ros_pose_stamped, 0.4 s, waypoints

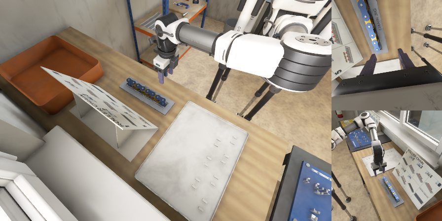R 535 -301 961, 1 -1 -100, -100 -1 -1, 60. Base. Camera 928 -23 1473, -42 -30 -86, -58 81 0
pose: {position: {x: 0.5349, y: -0.3006, z: 0.9610}, orientation: {x: -0.709, y: 0.705, z: -0.007, w: 0.000}}
gripper: {position: 0.0604}
base: {forward: 0.0000, left: 0.0000, turn_left: 0.000}

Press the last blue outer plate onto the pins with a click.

finished: true
